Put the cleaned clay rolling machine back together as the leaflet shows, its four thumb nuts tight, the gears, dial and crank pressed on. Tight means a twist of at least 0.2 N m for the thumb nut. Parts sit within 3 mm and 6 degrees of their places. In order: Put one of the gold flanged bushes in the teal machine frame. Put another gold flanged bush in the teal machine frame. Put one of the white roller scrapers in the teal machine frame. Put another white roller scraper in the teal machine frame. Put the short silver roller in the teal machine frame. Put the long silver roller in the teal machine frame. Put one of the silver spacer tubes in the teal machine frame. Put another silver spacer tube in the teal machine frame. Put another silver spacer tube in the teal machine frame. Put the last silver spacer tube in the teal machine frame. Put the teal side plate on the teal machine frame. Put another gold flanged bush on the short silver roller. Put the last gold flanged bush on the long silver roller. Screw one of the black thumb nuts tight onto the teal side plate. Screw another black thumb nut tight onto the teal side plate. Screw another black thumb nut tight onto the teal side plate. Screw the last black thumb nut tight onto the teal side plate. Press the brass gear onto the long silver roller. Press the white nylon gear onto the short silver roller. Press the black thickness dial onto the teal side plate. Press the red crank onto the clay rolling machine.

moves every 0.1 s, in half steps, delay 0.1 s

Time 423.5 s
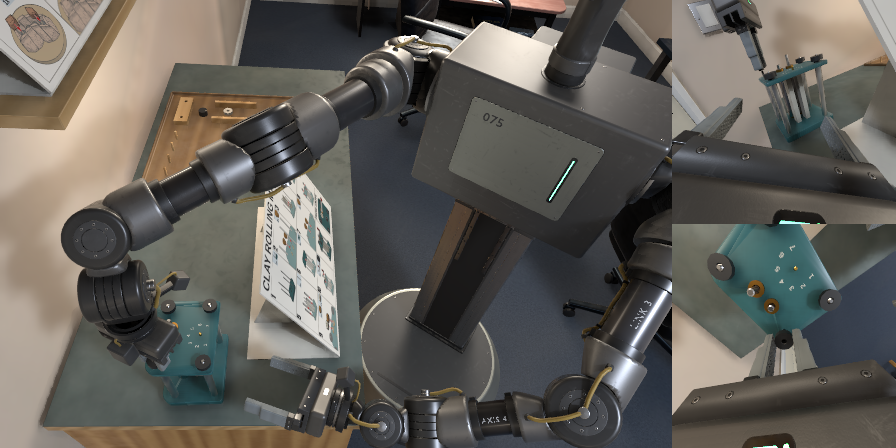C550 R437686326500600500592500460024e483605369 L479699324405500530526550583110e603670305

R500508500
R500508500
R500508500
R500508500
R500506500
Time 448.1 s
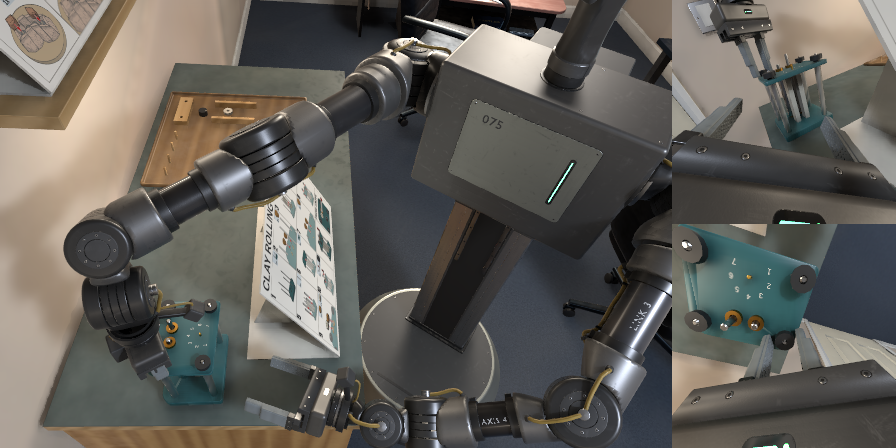C550 R437690326500600500559500420032e481610370 L479700324405500531526550583110e603671305

R501502503500434500500e500502500
R499498502500462500500
R500500500500484500500
hold
hold
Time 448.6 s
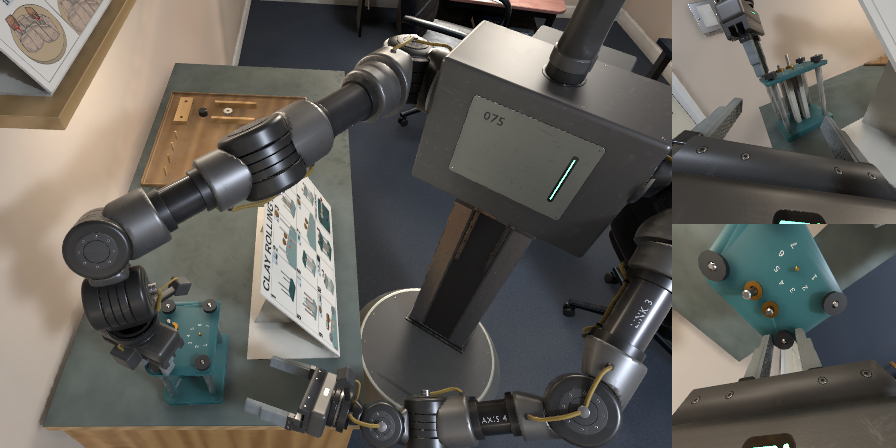C550 R437690326500600500592500461032e481611370 L479699324405500530526550583110e603670305

R500500500500500500468
hold
hold
hold
hold
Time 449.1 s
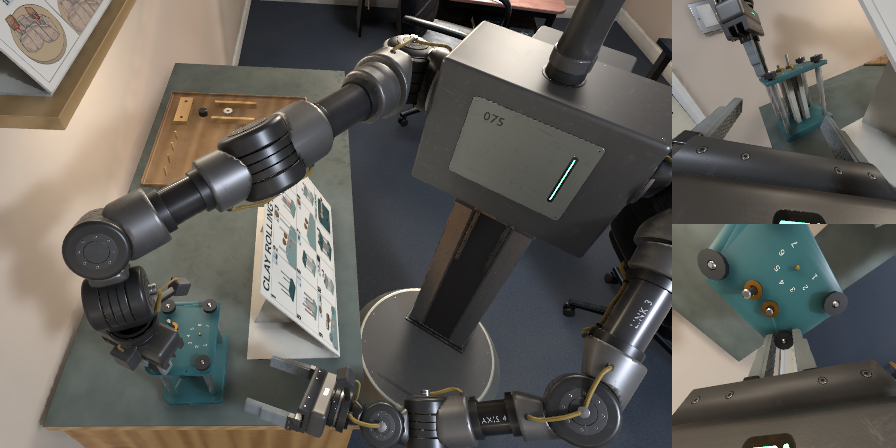C550 R437690326500600500592500461024e481611370 L479699324405500530526550583110e603670305

hold
R500500500500510500500
R500500500500522500500
R500500500500548500500
R500500500500580500500
R499500502500602500500
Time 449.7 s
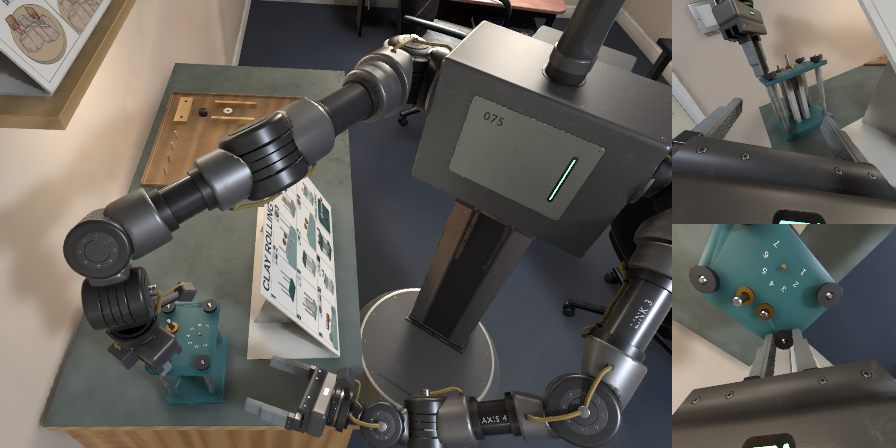C550 R437690326500600500580500440024e481610370 L479699324405500530526550583110e603670305

R500500500500610500500e511482494
R500500500500610500500e506492496
R500500500500608500500e503498497
R500500500500608500500e503500497
R499500502500610500500e501500498 Le499498502
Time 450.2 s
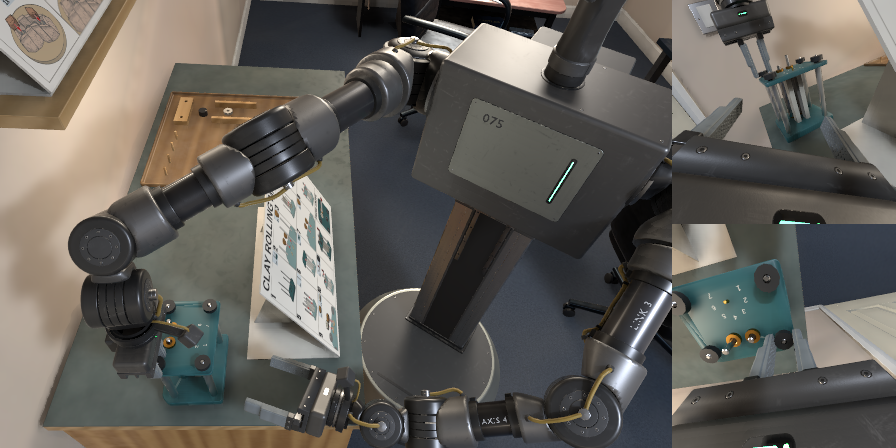C550 R437690326500600500496500400024e483606369 L479699324405500531526550583110e603671305

R499500502500610500500e501500498
R499500502500610500500e501500498
R499500502500612500500e501502498
R499500502500610500500e502498496
R499500502500610500500e502498496
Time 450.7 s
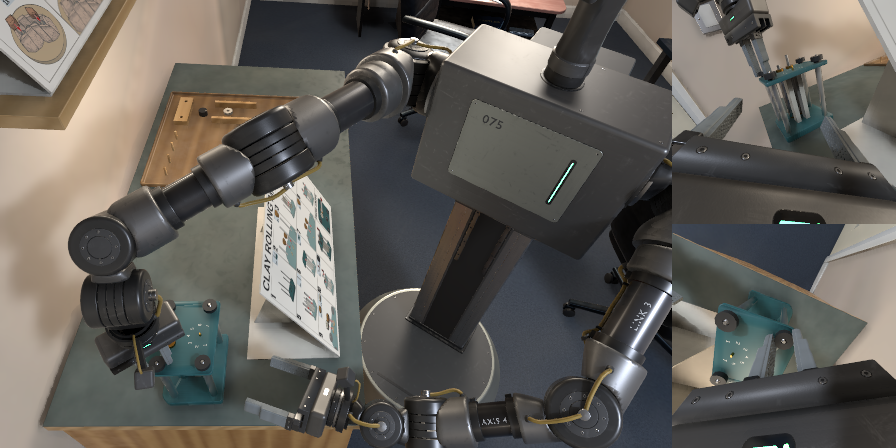C550 R437690326500600500414500449024e483606369 L479699324405500530526550583110e603671304

R499500502500610500500e501500498
R501500503500610500500e503502497
R501500503500610500500e503500497
R501500503500610500500e503500497
R501500503500610500500e501500498
